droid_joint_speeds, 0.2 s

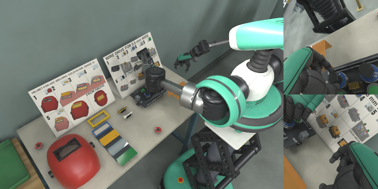R joints 78 55 -92 119 50 -55 48, 456 -100 152, 0 1 -100, 89 45 0, 32, tips 15 14 124, 15 79 125, 6 44 74, -10 40 66, -21 39 59. L joints 81 15 -98 47 119 -98 -128, 480 96 105, 0 0 -100, 94 35 0, 14, tips 15 -26 124, 16 -66 126, 7 -45 62, -10 -43 56, -22 -42 50. Torso joints 366. Base. Camera -216 739 1032, 54 -41 -73, -61 -79 0

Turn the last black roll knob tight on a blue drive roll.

[0.01, -0.01, 0.01, 0.02, 0.00, -0.03, 0.01, 0.66, 0.000, 0.000, 0.000, 0.000, 0.000, 0.000, 0.000, 0.000, 0.000, 0.000, 0.000, 0.000, 0.000, 0.000, 0.000, -0.02, 0.81, 0.12, 0.97, 0.35, 1.08, 1.66, 0.81, -0.002, 0.020, 0.001, -0.001, -0.015, -0.001, 0.000, 0.000, 0.000, 0.000, 0.000, 0.000, 0.000, 0.000, 0.000, -0.006, 0.000, 0.000, 0.00]
